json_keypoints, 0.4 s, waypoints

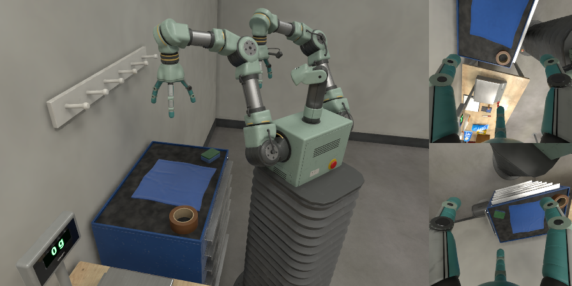R 337 15 489, 0 0 -100, 0 100 0, 142, tips 0 -82 147, 71 41 147, -71 41 147. L 281 449 489, 0 -1 -100, 0 -100 1, 142, tips 0 82 147, 71 -41 147, -71 -41 147. Camera -624 885 918, 71 -49 -51, -56 -83 1
{"right": {"points": [337.1, 14.7, 608.9, 337.1, -66.5, 488.9, 336.9, 95.6, 488.8], "thumb": [0.0, -81.8, 146.7], "index": [70.7, 40.8, 146.7], "middle": [-70.7, 40.8, 146.7]}, "left": {"points": [280.8, 449.9, 608.9, 280.4, 368.2, 489.4, 280.7, 530.3, 488.5], "thumb": [0.0, 82.0, 146.6], "index": [71.1, -41.0, 146.5], "middle": [-71.1, -41.0, 146.5]}}

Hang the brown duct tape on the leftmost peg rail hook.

{"right": {"points": [372.4, -32.7, 469.0, 372.3, -113.8, 349.0, 372.3, 48.3, 349.0], "index": [70.7, 40.8, 146.8]}, "left": {"points": [241.7, 501.1, 459.2, 241.6, 419.9, 339.3, 241.6, 582.0, 339.2], "thumb": [0.0, 81.0, 146.6], "index": [69.9, -39.9, 147.6], "middle": [-69.9, -39.9, 147.6]}}
